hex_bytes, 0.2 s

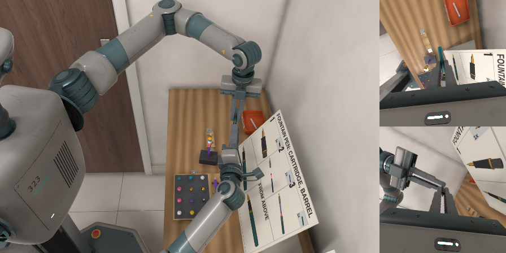R 165 751 676, 16 0 99, 27 96 -4, 9. L 171 745 733, 0 100 0, 99 0 -17, 11. Base. Camera 978, 1 74 68, 100 -1 0

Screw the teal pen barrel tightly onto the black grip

800800800800800800FFF8047FB81D800800800FFF800800800
